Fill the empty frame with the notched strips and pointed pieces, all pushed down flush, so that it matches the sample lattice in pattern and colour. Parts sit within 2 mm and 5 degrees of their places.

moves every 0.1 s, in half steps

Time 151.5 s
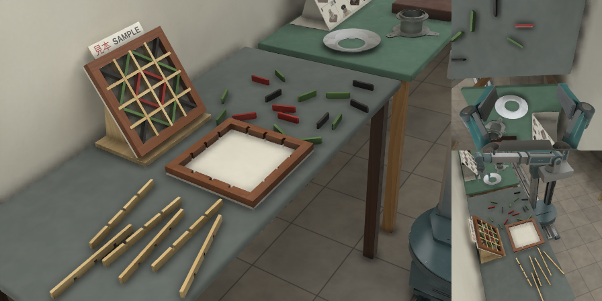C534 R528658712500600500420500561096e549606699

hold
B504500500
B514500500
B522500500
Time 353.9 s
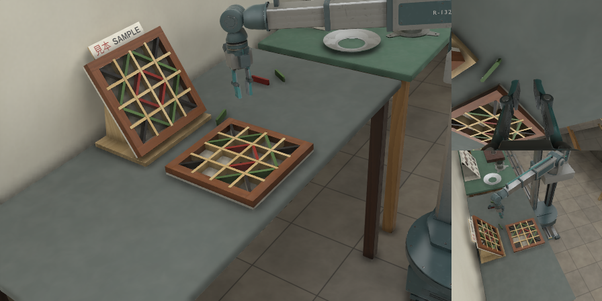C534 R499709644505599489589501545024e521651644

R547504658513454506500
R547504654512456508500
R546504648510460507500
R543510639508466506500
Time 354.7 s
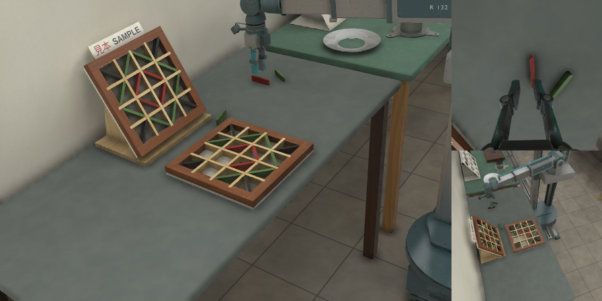C534 R512713687500600499566501575024e534654676

R506512519
hold
hold
R500500500
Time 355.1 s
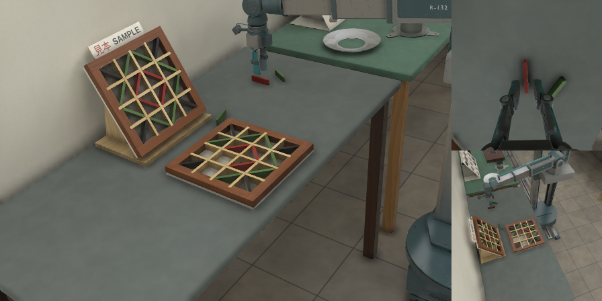C534 R513714690500600500565500576024e535655678

hold
R498510499
R497528501500496500500
R497542501
R499548502
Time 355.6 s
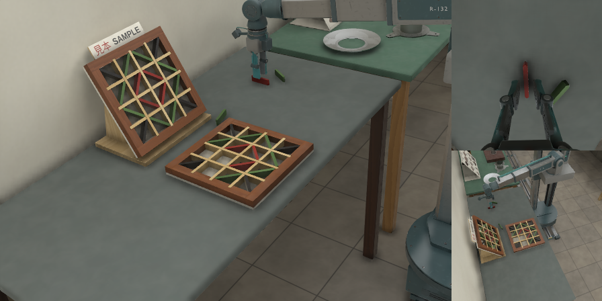C534 R513719690500600500563500577024e535658678

R500538500
R500524500
hold
hold
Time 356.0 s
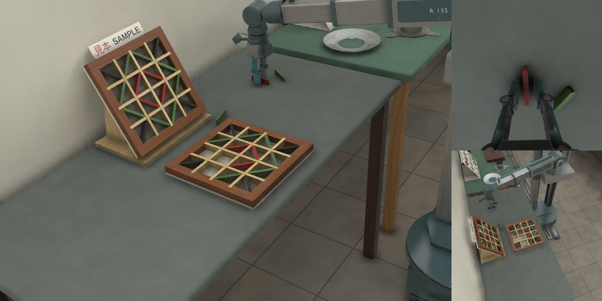C534 R513723690500600500563500578024e535662678

R500500500500500500476
hold
hold
hold
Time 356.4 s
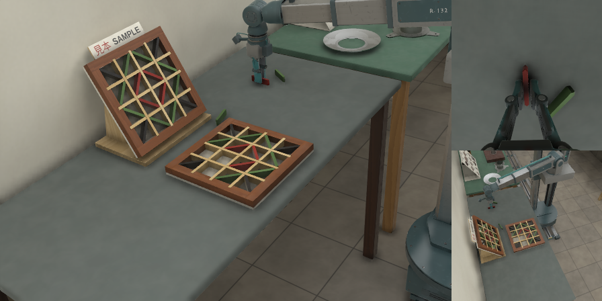C534 R513723690500600500563500578008e535662678

hold
hold
hold
hold
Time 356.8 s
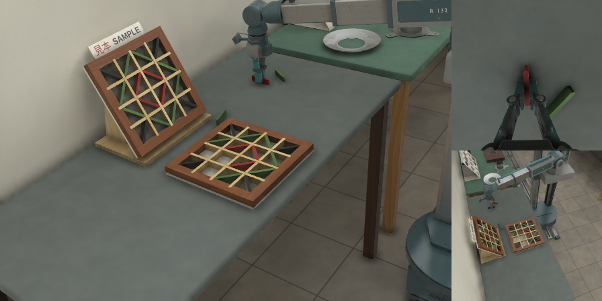C534 R513723690500600500563500578007e535662678

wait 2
R498474499
R497448493
R489422466498504499500
R480416433498510499500
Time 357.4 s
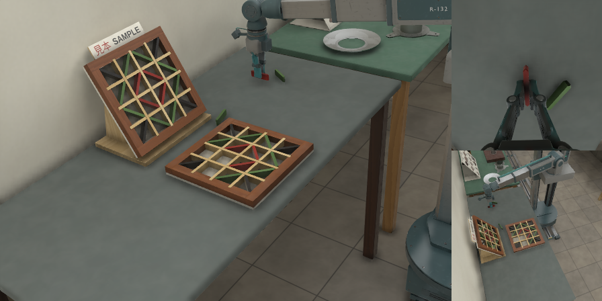C534 R512716689500600500563500577007e534657677

R472434393498516499500
R466460363499522497500
R463484341497526498500
R460496329497530498500
